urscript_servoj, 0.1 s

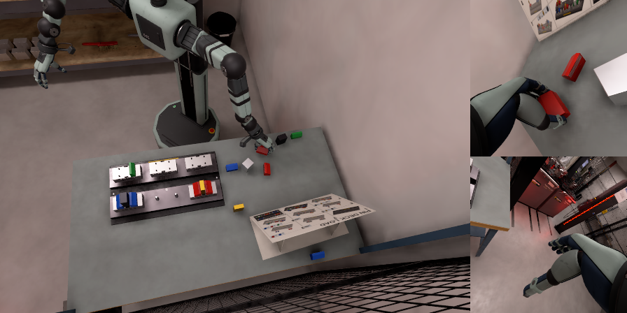R joints 152 19 32 108 38 -10 -9, 539 -157 1178, 0 0 -100, 100 0 0, 81, tips 13 -10 103, 18 89 104, 3 90 105, -11 90 102. L joints 145 54 -51 103 21 13 39, 171 675 921, 1 -1 -100, 29 -96 1, 50, tips 13 -10 105, 17 -72 106, 3 -73 105, -11 -67 102. Torso joints 819. Base. Camera 788 819 2129, -38 -17 -91, -56 82 8
servoj([2.6605, 0.3364, 0.5643, 1.8904, 0.6581, -0.1696, -0.1579]) # right
rq_move(0) # right
set_thumb([0.013, -0.010, 0.103]) # right
set_index([0.018, 0.089, 0.104]) # right
set_middle([0.003, 0.090, 0.105]) # right
set_ring([-0.011, 0.090, 0.102]) # right
servoj([2.5323, 0.9401, -0.8920, 1.7955, 0.3606, 0.2293, 0.6765]) # left
rq_move(98) # left
set_thumb([0.013, -0.010, 0.105]) # left
set_index([0.017, -0.072, 0.106]) # left
set_middle([0.003, -0.073, 0.105]) # left
set_ring([-0.011, -0.067, 0.102]) # left
set_torso([0.819])
set_base([0.000, 0.000, 0.0000])

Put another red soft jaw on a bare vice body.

servoj([2.6602, 0.3381, 0.5631, 1.8905, 0.6572, -0.1691, -0.1593]) # right
servoj([2.6073, 0.7985, -0.9352, 1.9093, 0.3443, 0.2035, 0.6666]) # left
rq_move(145) # left
set_thumb([0.015, -0.039, 0.097]) # left
set_index([0.017, -0.053, 0.103]) # left
set_middle([0.003, -0.061, 0.103]) # left
set_ring([-0.011, -0.066, 0.102]) # left
set_base([0.000, 0.000, -0.0005])
